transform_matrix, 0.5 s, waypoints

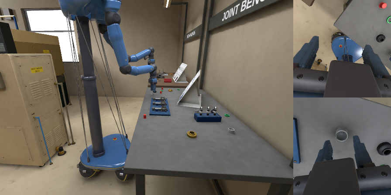R 469 -103 62, 0 -1 -100, 7 100 -1, 46. L 601 214 232, 0 0 -100, 0 -100 0, 94. Base. Camera -152 -1298 424, 40 86 -31, 91 -42 0
right matrix: -0.997 0.071 0.002 0.469 0.071 0.997 -0.006 -0.103 -0.003 -0.006 -1.000 0.062; gripper: 0.046
left matrix: 1.000 0.000 -0.001 0.601 0.000 -1.000 0.000 0.214 -0.001 0.000 -1.000 0.232; gripper: 0.094
base: 0.000 0.000 0.000

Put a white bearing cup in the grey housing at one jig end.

right matrix: -0.997 0.072 0.005 0.468 0.072 0.997 -0.003 -0.104 -0.005 -0.002 -1.000 0.030
left matrix: 1.000 0.000 0.000 0.601 0.000 -1.000 0.000 0.214 0.000 0.000 -1.000 0.232
base: 0.000 0.000 0.001
